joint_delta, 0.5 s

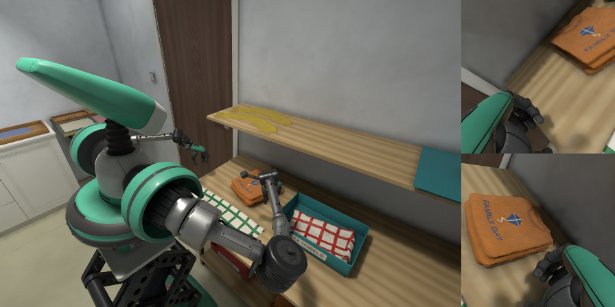R joints 46 66 -51 115 55 -57 26, 497 -226 125, 0 0 -100, 94 35 0, 36, tips 15 21 124, 21 73 125, 4 73 125, -12 73 122, -28 75 109. L joints 42 66 -47 116 54 -59 27, 490 227 123, -1 0 -100, -94 34 1, 36, tips 15 -21 124, 21 -72 125, 4 -72 125, -13 -73 122, -28 -74 109. Torso joints 277. Base. Camera -138 -589 786, 63 58 -51, 67 -74 -1

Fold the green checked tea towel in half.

R499501496517526510450518t500491500i500509500m500509500r500509500l500510500 L484526498546525521462519t500509500i500491500m500490500r500490500l501490500 B500500500
